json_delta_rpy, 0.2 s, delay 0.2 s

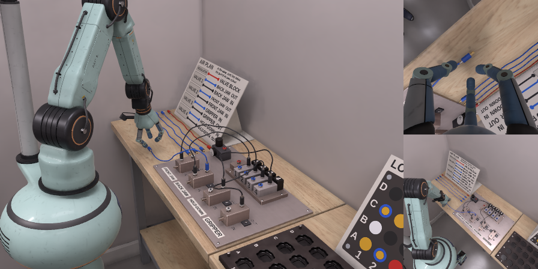R 388 252 49, 26 19 -95, 92 24 30, 34, tips 0 -37 147, 17 9 147, -16 10 147. Camera -279 -1015 755, 53 73 -44, 81 -59 -2

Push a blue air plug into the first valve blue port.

{"arm": {"position": {"x": -0.1, "y": -0.2, "z": -3.7}, "rotation": {"roll": 2.0, "pitch": 4.4, "yaw": -14.1}}}
